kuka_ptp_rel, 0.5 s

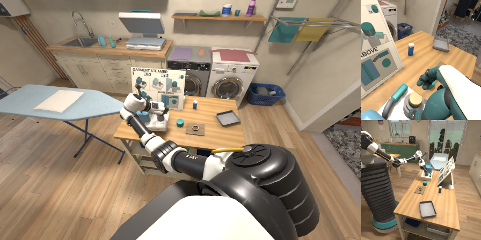R joints 39 -9 59 -52 -99 124, 576 -283 144, 37 -20 -91, -47 -88 1, 49, tips 15 15 124, 24 79 125, 6 79 125, -10 41 66, -21 40 60. Torso joints 457. Base. Head -38 49. Camera 54 -50 696, 52 -40 -76, -61 -79 0

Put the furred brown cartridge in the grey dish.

PTP_REL {A1 0.08, A2 0.42, A3 -2.02, A4 0.89, A5 1.52, A6 1.43}
GRIP(32.0)
SET_thumb({thumb_x 0.1, thumb_y 7.8, thumb_z 0.0})
SET_index({index_x 0.0, index_y -9.5, index_z 0.0})
SET_middle({middle_x 0.2, middle_y -8.0, middle_z 0.0})
